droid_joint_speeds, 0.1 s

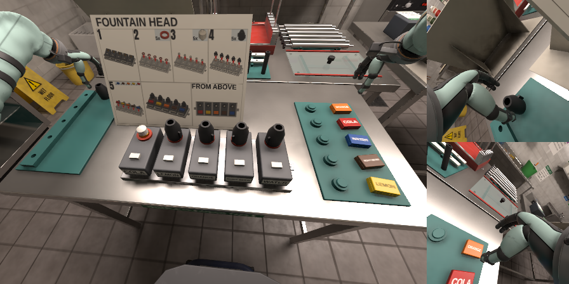R joints 100 78 -76 83 96 -77 70, 678 -370 116, 0 0 -100, 96 -26 0, 59, tips 13 3 105, 18 75 105, 4 75 105. L joints 77 67 -33 51 99 -80 13, 706 474 84, 1 0 -100, -99 10 -1, 63, tips 13 -2 104, 18 -77 105, 3 -77 105. Torso joints 129. Base. Head 5 37. Camera 227 8 403, 59 7 -81, 9 -100 -3

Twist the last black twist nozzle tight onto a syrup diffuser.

[0.00, 0.00, 0.00, 0.00, 0.00, 0.00, 0.00, 0.26, 0.000, 0.000, 0.000, 0.000, 0.000, 0.000, 0.000, 0.000, 0.000, 0.00, 0.00, 0.00, 0.00, 0.00, 0.00, 0.00, 0.22, 0.000, 0.000, 0.000, 0.000, 0.000, 0.000, 0.000, 0.000, 0.000, 0.000, 0.000, 0.000, 0.00, 0.00, 0.00]
